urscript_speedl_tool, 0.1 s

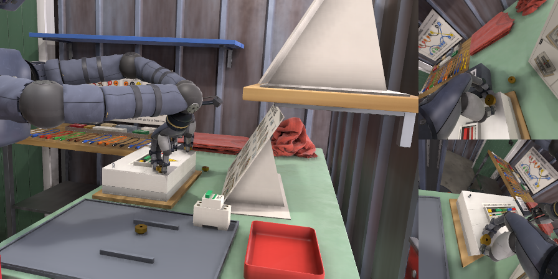R -116 268 949, 0 100 1, -53 -1 85, 19, tips 14 29 125, 24 63 126, 6 63 124, -10 43 56, -22 42 51. L -59 270 1216, -1 100 0, 4 0 -100, 19, tips 14 -29 124, 24 -63 125, 6 -62 125, -10 -43 56, -22 -42 51. Base. Camera 1192, 1 19 98, 100 -5 0

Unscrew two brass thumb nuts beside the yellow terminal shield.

speedl(in_tool([-0.001, -0.005, 0.002, 0.03, -0.06, 1.72]), a=5) # right
rq_move(198) # right
set_thumb([-0.009, -0.016, 0.002]) # right
set_index([0.000, 0.019, 0.000]) # right
set_middle([0.000, 0.017, -0.002]) # right
set_ring([0.000, 0.000, 0.000]) # right
set_little([0.000, 0.000, 0.000]) # right
speedl(in_tool([0.007, -0.011, 0.001, 0.06, 0.00, 1.66]), a=5) # left
rq_move(198) # left
set_thumb([0.004, 0.013, 0.001]) # left
set_index([-0.001, -0.010, 0.000]) # left
set_middle([0.000, -0.015, 0.000]) # left
set_ring([0.000, 0.000, 0.000]) # left
set_little([0.000, 0.000, 0.000]) # left
set_base([0.000, 0.000, 0.00])
